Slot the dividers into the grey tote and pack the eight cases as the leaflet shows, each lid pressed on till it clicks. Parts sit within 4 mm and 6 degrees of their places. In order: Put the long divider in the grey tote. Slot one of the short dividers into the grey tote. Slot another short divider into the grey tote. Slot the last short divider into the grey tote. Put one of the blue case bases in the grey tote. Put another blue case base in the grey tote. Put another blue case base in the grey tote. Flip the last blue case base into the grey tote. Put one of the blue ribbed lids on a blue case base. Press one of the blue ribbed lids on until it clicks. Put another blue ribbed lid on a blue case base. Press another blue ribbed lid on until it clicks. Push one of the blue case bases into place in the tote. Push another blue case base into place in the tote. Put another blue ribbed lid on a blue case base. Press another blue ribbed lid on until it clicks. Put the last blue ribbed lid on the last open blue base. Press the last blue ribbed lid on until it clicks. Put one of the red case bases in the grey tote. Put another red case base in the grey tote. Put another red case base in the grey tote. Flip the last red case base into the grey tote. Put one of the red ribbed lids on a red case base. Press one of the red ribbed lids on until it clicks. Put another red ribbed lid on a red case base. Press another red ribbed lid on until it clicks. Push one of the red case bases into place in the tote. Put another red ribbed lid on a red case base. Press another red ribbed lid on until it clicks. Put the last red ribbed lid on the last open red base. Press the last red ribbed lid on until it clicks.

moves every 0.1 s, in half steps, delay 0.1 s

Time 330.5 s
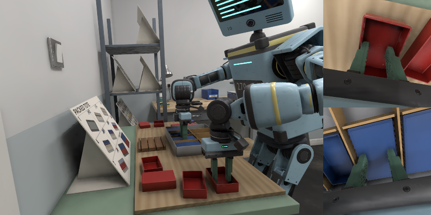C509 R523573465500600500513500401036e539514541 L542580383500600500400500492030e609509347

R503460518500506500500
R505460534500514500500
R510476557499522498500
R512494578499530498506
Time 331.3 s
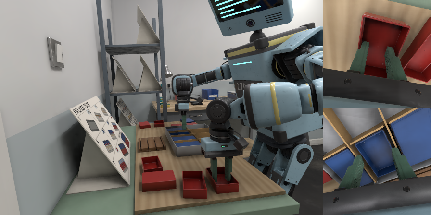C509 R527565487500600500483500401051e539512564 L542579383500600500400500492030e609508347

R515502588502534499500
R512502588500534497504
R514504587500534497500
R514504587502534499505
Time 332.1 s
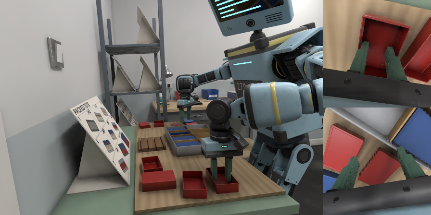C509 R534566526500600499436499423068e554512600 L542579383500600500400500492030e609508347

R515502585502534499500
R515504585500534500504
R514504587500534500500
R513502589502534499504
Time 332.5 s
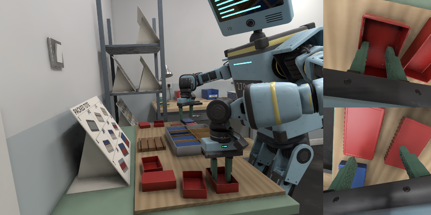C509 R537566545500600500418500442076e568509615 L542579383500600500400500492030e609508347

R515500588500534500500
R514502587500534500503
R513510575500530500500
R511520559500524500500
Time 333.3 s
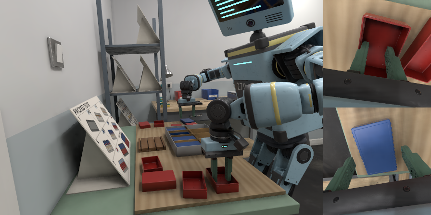C509 R542573572500600500403500477083e591502629 L542579383500600500400500492030e609508347

hold
hold
hold
hold
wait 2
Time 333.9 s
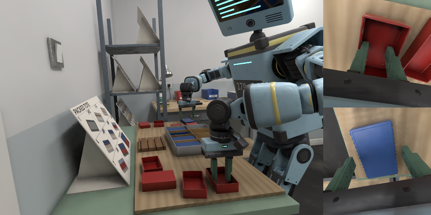C509 R542574572500600500403500476083e591503629 L542579383500600500400500492030e609508347

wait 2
R500502500
R498506501
R498510501
R500510503
R500510503
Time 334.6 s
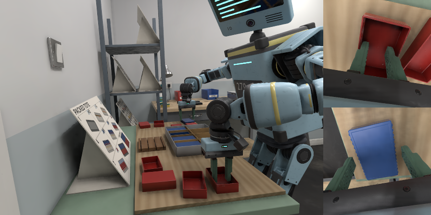C509 R542576573500600500403500476083e591503629 L542579383500600500400500492030e609509347

R500510503
R501508502
R500506500
hold
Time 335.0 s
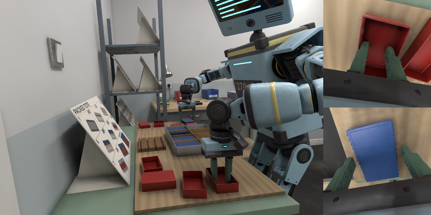C509 R542578573500600500403500476083e591503629 L542579383500600500400500492030e609509347

hold
hold
R501500502500500500479
hold
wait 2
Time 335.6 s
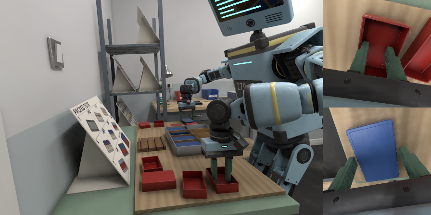C509 R542578573500600500403500476070e591504629 L542579383500600500400500492030e609508347

hold
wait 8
R500492500
R500480500
R500466500
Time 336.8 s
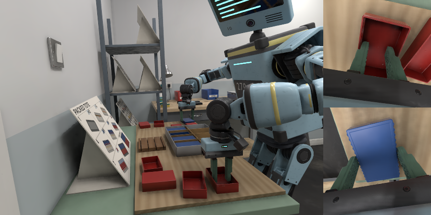C509 R542577573500600500403500476069e591503629 L542580383500600500400500492030e609509347

R500456500
R500450500
R499448498499498498500
R493458480499490498500
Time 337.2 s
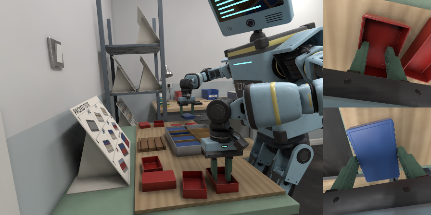C509 R542567573500600500403500476069e592501630 L542579383500600500400500492030e609508347

R487470458498480501500e462502485
R484486440498472501500e448510476 Le499492498
R485496432497468500500
R485500429497466500500
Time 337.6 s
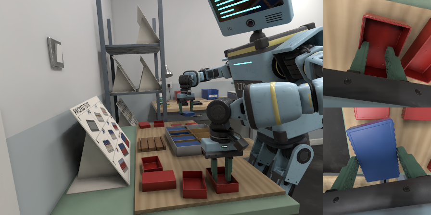C509 R539561563500600499408500460069e585501627 L542579383500600500400500492030e608508347

R484502427498466501500
R483498429498466501500
R483498429497466500500
R483500429497466500500
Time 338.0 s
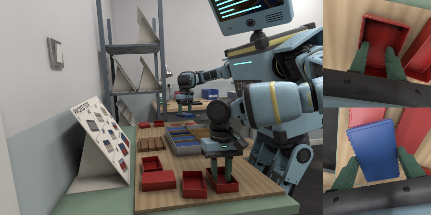C509 R536561548501600497422499438069e572506619 L542579383500600500400500492030e608508347

R484502430498466501500
R483500433498466501500
R485498432498466501500
R485500432497468500500e454502444
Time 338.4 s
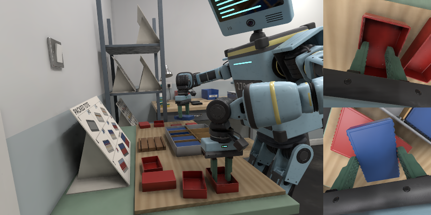C509 R532561533501600497440498420069e560510608 L542579383500600500400500492030e608508347

R485502429497468500500
R484502427498466501500
R481502427498466501500
R483500429497466500500
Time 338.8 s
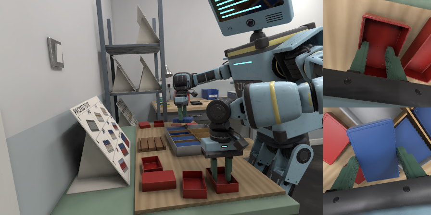C509 R528562515503600496466497406069e548511591 L542579383500600500400500492030e608508347

R484500427496466501500
R484500427497468502500
R483500429498468501500
R483500429498466501500
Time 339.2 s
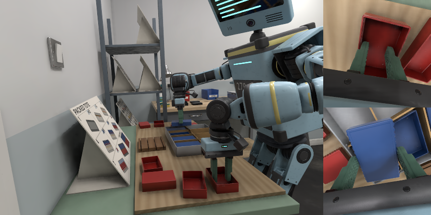C509 R524562501503600495487495401069e543512580 L542579383500600500400500492030e608508347

R485500432497466500500
R489508444497472500500
R491516460498480501500
R495520479
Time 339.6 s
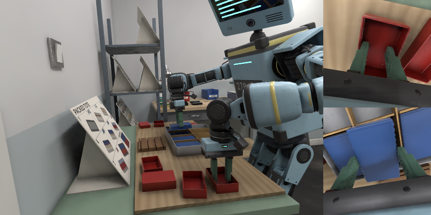C509 R521564487505600495512494401069e539512564 L542580383500600500400500492030e608508347

R498520494
R498518501
R500514503
R498510501
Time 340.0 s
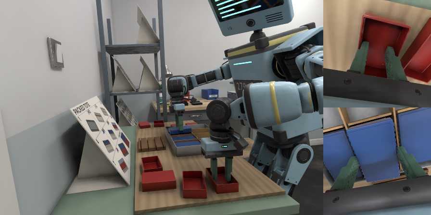C509 R520567486505600494512494401069e539513563 L542579383500600500400500492030e608508347

R500506500500498500500
hold
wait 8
R499502498
R497502500
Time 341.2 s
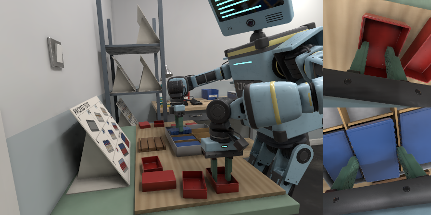C509 R520568486505600494513494401069e539514563 L542579383500600500400500492030e608508347

R497504500500502500500
R497504500
R499506498
hold
